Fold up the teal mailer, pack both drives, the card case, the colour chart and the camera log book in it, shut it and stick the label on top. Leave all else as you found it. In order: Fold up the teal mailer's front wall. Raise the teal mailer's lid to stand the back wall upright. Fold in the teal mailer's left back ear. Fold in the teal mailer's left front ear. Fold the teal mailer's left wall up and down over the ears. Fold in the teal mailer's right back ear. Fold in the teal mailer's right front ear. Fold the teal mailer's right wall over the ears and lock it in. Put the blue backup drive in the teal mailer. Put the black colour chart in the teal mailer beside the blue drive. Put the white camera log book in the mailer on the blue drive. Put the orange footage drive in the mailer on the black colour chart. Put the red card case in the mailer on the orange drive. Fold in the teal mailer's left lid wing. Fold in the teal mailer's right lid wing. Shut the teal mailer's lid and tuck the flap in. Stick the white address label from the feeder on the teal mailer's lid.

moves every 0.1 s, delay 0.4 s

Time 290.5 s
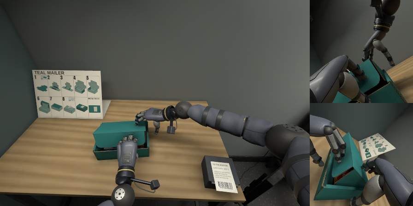C540 R488633359470595510410469531088t515495624i521598626m504599625r488598622l473598606e585579302 L475632339498556583501583444044t508509623i521451625m505450625r487452621l472452609e416633232

R500503499 L499503499
R500503499i500498500 L499502498
R500503499e499497501 L499502497
R500503499 L499502497
R500503499 L499502496
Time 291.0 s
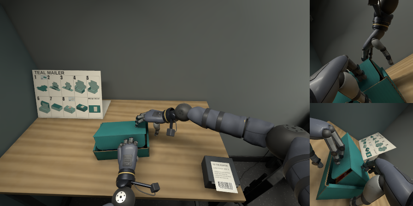C540 R488635358471595510411469532088t515495624i521599625m504599625r488598622l473598606e586579301 L476635338498556583501583444044t508509623i521451625m505450625r487452621l472452609e416633230

R500504499i500497501 L499500495499500500500
R500505498 L499497493498500500500
R500506498500501499500 L498494492496500500500t500501499
R500506499i501496501 L497492492494500500500
R500505499 L497490492493500500500
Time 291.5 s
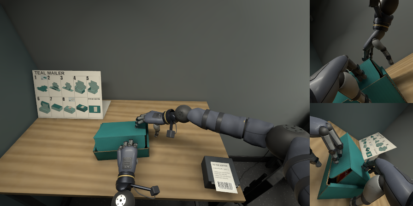C540 R488636358470595510411469532089t515495624i521600624m504599625r488598622l473598606e586579301 L475637336498556583501583444045t508509623i521450625m505450625r487452621l472452609e415633229

R501506499 L497489493494500500500t500501500
R501506499i500496501 L496489495495500500500
R500507499 L496489495496500500500
R500507499 L495488495496501500500
R500506499i500496501 L494487495497502500500
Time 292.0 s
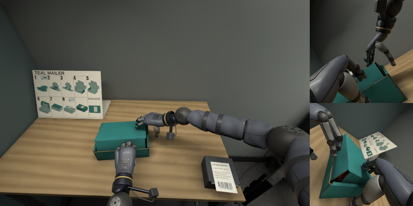C540 R488638357471595511411469533089t515495624i521599625m504599625r488598622l473598606e586580301 L474634331498562578501578438045t508510622i521449625m505450625r487452621l472452609e414632226

R500506500500501499500 L494487495497502500500
R500506500 L495489496497501500500
R501504500i499496501 L496491498498501500500
R501503500 L497494499
Ri499497501
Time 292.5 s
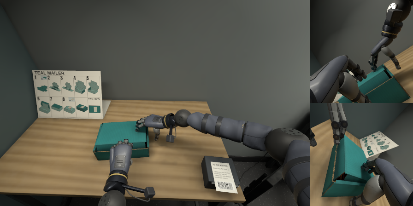C540 R488641356471595511411469533088t515495624i521598625m504599625r488598622l473598606e586582301 L472627328499568573500573432046t508511622i521449625m505450625r487452621l472452609e411631226

L500499500
hold
hold
hold
hold
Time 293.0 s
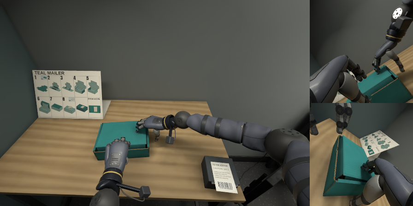C540 R488643356471595511411469533088t515495624i521598626m504599625r488598622l473598606e586582301 L470623327501571571499571429046t508511622i521449625m505450625r487452621l472452609e409630227

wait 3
Ri500498500
R500502501
R500503501
R500504500i499498500
R500504500
R500504500
R500503500i500499500
R500504500m500499501
R500504500
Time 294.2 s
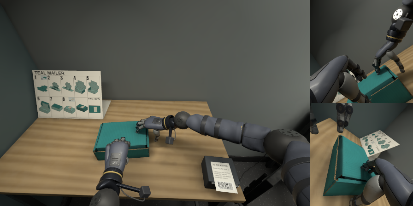C540 R488643356471595511411469533088t515495624i521597626m504599625r488598622l473598606e585583300 L470623327501571571499571429046t508511622i521449625m505450625r487452621l472452609e409630227

R500505500i500501500
R500506500499500500500 L500501501
R500507500
R499500501499500499500i500501500m500497501 L499500501
hold
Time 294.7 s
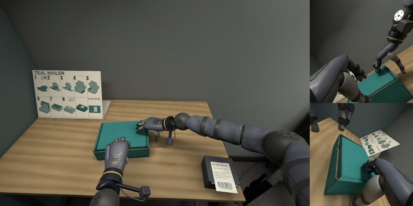C540 R488645356471595511411469533088t515495624i521597625m504599625r488598622l473598606e585584300 L470623327501570571499571430046t508511622i521449625m505450625r487452621l472452609e408630227

hold
R500501500 L500500500
hold
Rm500498500
hold
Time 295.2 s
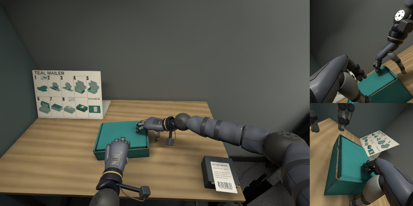C540 R487644356470595512411468533088t515495624i521598625m504599625r488598622l473598606e585584300 L470623327501570571499571430046t508511622i521449625m505450625r487452621l472452609e408630227

R500500500
R500499500
R500498500
R500498500
R500497500
R500497500m500501500
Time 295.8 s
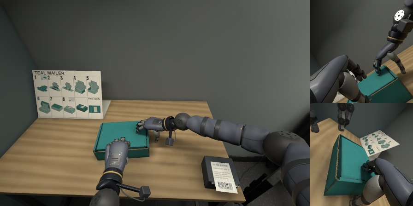C540 R488644356471595511411468533088t515495624i521599625m504599625r488598622l473598606e585584300 L470623327501571571499571429046t508511622i521449625m505450625r487452621l472452609e409630227

R500496500
R501496500
R501496499m500501500
R502495499
R503493498
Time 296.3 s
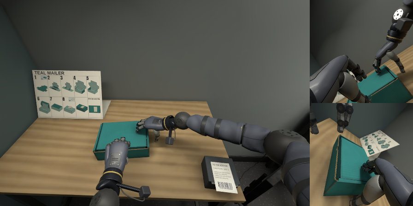C540 R488643356471595511411469534087t515495624i521599625m504597626r488598622l473598606e585583300 L470623327501571571499571429046t508511622i521449625m505450625r487452621l472452609e409630226

R504492498
R504492497
R505493497
R506493497
R506493496
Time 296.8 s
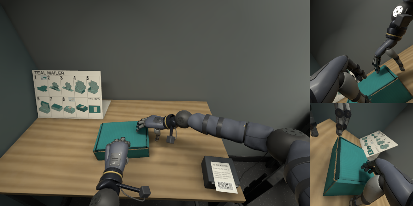C540 R489641356471595511411469534088t515495624i521599625m504598626r488598622l473598606e587581300 L470623327501571571499571429046t508511622i521449625m505450625r487452621l472452609e409630226

R506494497
R504496498
hold
hold
R500500500
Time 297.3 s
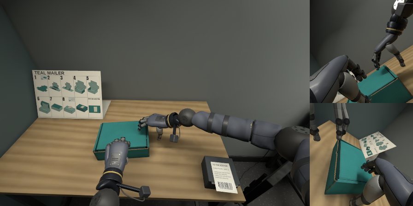C540 R491637354471595511411469534088t515495624i521599625m504598626r488598622l473598606e591578299 L470623327501571571499571429046t508511622i521449625m505450625r487452621l472452609e409630226

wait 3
R501500499
hold
hold
R500499500
hold
Rt500505500i500496500m500497500r500498499l500497501
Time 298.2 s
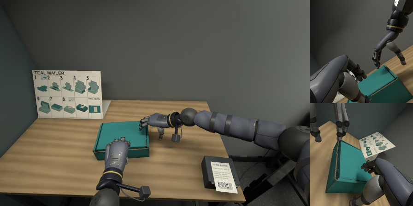C540 R493636353471595511411469534088t515495624i521599625m504598626r488598622l473598606e592578299 L470623327501571571499571429046t508511622i521449625m505450625r487452621l472452609e409630226

R504498496500501501500t500513500i500488500m500489500r500490499l500489503
R508495491501503502500t500513500i500488500m500489500r500489500l500488503
R515492484502505503500t500512500i500489500m500489500r500488500l499488501e522484491
R521490478502506505500t500512500i500488500m500488500r500488500l499494499
R524489472502507506500t500512500i500488500m500488500r500488500e536504472
R524488469503508507500t500501500i500497500m500496500r500494500
R525490469504509508500t500505499i500497499m500498499r500494500l500496500
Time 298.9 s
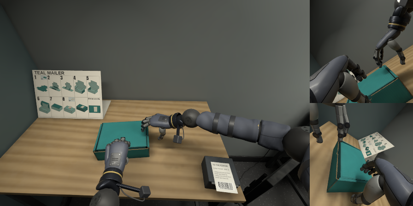C540 R494635351470595512412468535068t515506624i521588625m504589626r488590621l473585610e595576297 L470623327501571571499571429046t508511622i521449625m505450625r487452621l472452609e409630226

R526492470504509508500t500502500i500496500m500496500l500496500
R525496470504509507500
R523500470505509507500t500501500i500499500m500499500
R520502471506509508500t501510498i500496499m500498499
R518502473507508508500t500499500i501500500m500499500
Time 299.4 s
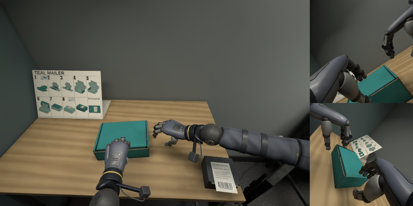C540 R506629338462590522422456545046t515517624i521577625m504578625r488576622l472578609e613581281 L470623327501571571499571429046t508511622i521449625m505450625r487452621l472452609e408630226

R517501475507508507500t500505500i500496500m500497500
R517502477506508506500t499497501i500501500m500499500
R516503477506507507500i500501500
R515503477507507507500
R516503476508508507500
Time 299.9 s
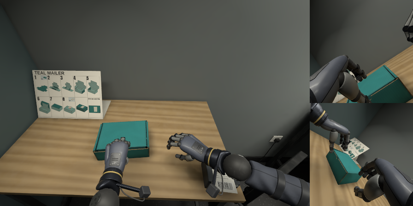C540 R518627323454580538438441551032t516525623i521571625m504573625r488573622l472575609e623596250 L470623327501571571499571429046t508511622i521449625m505450625r487452621l472452609e408630227

R517503474508509507500t500499500
R519503474509510508500
R521503475510511508500
R523504476510511507500
R524504478510510507500
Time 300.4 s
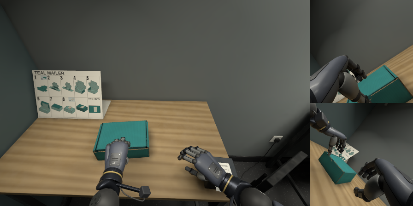C540 R527627310451568554453427550035t515522624i521572625m504572625r488573622l472575609e619605218 L470623327501571571499571429046t508511622i521449625m505450625r487452621l472452609e408630226

R524506481510510506500
R523510482511510506500
R523513482511510506500
R523516482511510505500
R523517484511510505500
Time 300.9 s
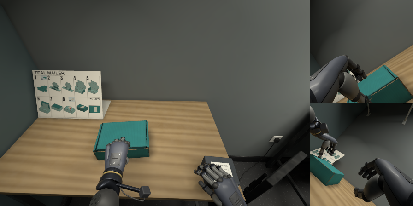C540 R538627298453551573472414542036t515521624i521572625m504572625r488573622l472575609e600606184 L470623327501570571499571430046t508511622i521449625m505450625r487452621l472452609e409630227

R522517487510509505500
R520517490509508504500
R518517492509508504500
R516515494507507503500
R514512497505505502500
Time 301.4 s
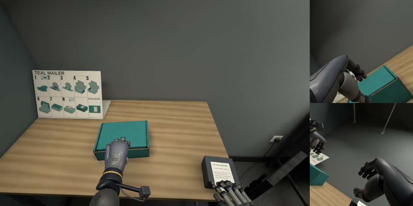C540 R551633288463530588487405527036t515521624i521572625m504572625r488573622l472575609e583607171 L470623327501571571499571429046t508511622i521449625m505450625r487452621l472452609e409630227

R513510500504504501500
R512509502504504501500
R511508504504504501500
R510507504503504501500
R508505503
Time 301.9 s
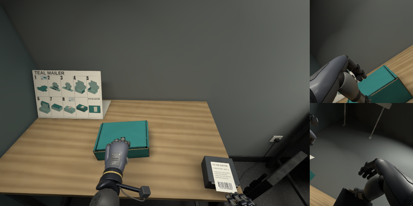C540 R561640284473515595495401514036t515521624i521572625m504572625r488573622l472575609e575612173 L470623327501571571499571429046t508511622i521449625m505450625r487452621l472452609e409630227

R505503502501502500500
R503501501
hold
hold
R500500500t500501500
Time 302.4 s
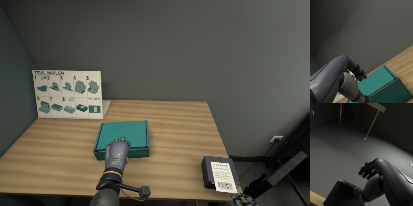C540 R566644286479509597498400509036t515521624i521572625m504572625r488573622l472575609e573616177 L470623327501571571499571429046t508511622i521449625m505450625r487452621l472452609e409630226

R500501502t500505500i500496500m500496500r500495500l500495500
R499501504
R499501507501500499500t500504500i500496500m500496500r500495500l500495500
R499501509502500499500t500501500m500499500r500496500l500497500
R499502511502500499500t501504499i500498500m500499500
R499502512501500498500t500502500i500498500m500498500
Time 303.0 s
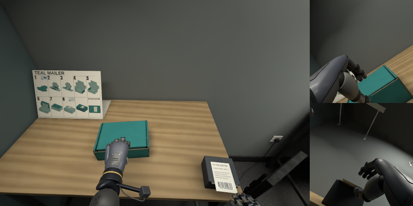C540 R567644286480508598498400508034t515522624i521571625m504571625r488572622l472574609e573617178 L470623327501571571499571429046t508511622i521449625m505450625r487452621l472452609e409630227

R499502512501499498500t500504499m500499500l500499500
R499502510501499499500t501511497i500495498m500497499
R500501508t500501500i500499500m500499500
R500501505t501506499i500496500m500498500
R500500503t499496502i500502501m500501501
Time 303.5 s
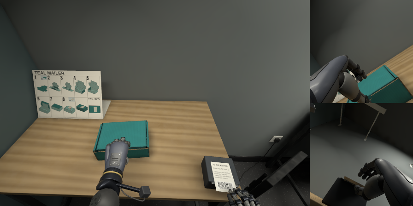C540 R567645291480506598495400505024t515528624i521567625m504567625r488566622l472569609e573620182 L470623327501571571499571429046t508511622i521449625m505450625r487452621l472452609e409630226

Rt499495502m500500501
hold
hold
Rt500506500i500496501m500494500r500495500l500494500
Ri500496500
